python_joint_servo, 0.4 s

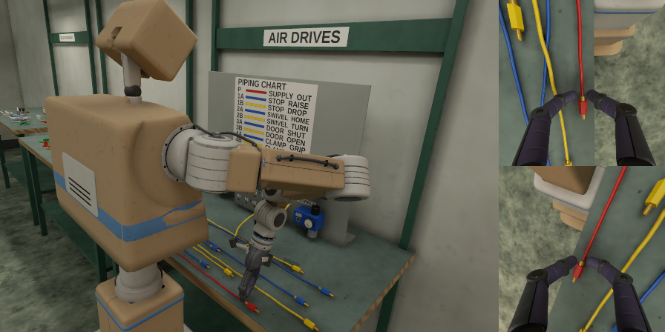R joints 83 35 -118 124 -64 -6 156, 191 -230 31, -27 5 -96, 91 33 -24, 13, tips 0 -15 146, 0 14 146. L joints 82 69 -119 132 -61 -18 146, 188 346 29, -9 -10 -99, -100 0 9, 14, tips 0 15 146, 0 -15 147. Torso joints 589. Base. Camera -335 -703 631, 70 65 -31, 69 -72 6
right.servo_j([1.457, 0.614, -2.060, 2.173, -1.117, -0.111, 2.727])
right.gripper.move(0.013)
right.move_thumb(0.000, -0.015, 0.146)
right.move_index(0.000, 0.014, 0.146)
left.servo_j([1.431, 1.209, -2.070, 2.296, -1.056, -0.319, 2.554])
left.gripper.move(0.014)
left.move_thumb(0.000, 0.015, 0.146)
left.move_index(0.000, -0.015, 0.147)
torso.move(0.589)
base.move(0.000, 0.000, 0.000)

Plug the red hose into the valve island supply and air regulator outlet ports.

right.servo_j([1.418, 0.609, -2.074, 2.133, -1.097, -0.141, 2.691])
right.gripper.move(0.004)
right.move_thumb(0.000, -0.011, 0.146)
right.move_index(0.000, 0.009, 0.146)
left.servo_j([1.405, 1.198, -2.109, 2.255, -0.994, -0.342, 2.506])
left.gripper.move(0.004)
left.move_thumb(0.000, 0.010, 0.146)
left.move_index(0.000, -0.010, 0.147)
torso.move(0.592)
